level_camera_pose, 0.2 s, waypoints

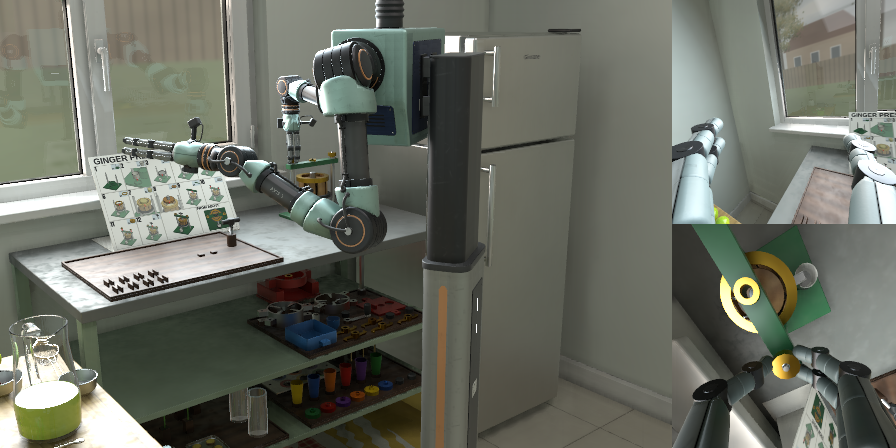R -151 439 2502, 0 100 -1, 22 0 -97, 19, tips 0 -18 144, 12 17 146, -12 19 146. L -432 276 1741, -91 -8 40, 38 18 91, 126, tips 0 75 145, 12 -74 147, -12 -74 147. Base. Camera 650, 0 26 97, 100 1 0
R462610876500600499522500403019t500500500i500500500m500500500 L392569685409492540538518591126t500500500i500500500m500500500 B500500500

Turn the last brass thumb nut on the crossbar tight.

R462609875500600500522500402004t500529485i500479491m500476490
